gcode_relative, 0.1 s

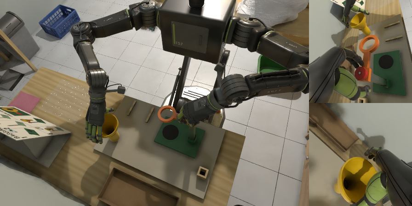R 565 -194 148, 1 1 -100, 98 19 1, 96, tips 15 -29 113, 21 122 113, 4 123 114, -13 123 111, -29 119 90. L 440 148 242, 0 1 -100, -46 89 1, 50, tips 15 -14 124, 24 -78 125, 6 -80 125, -10 -41 59, -22 -41 54. Base. Camera 777 244 947, -42 -31 -85, -42 90 -12

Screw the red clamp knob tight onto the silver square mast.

T2 G91 G1 X0.8 Y-0.3 Z0.1 A-0.1 B-0.1 C9.7 S48.4
T2 M100 (middle) 0.0 1.1 0.0
T2 M100 (little) 0.2 1.5 2.6
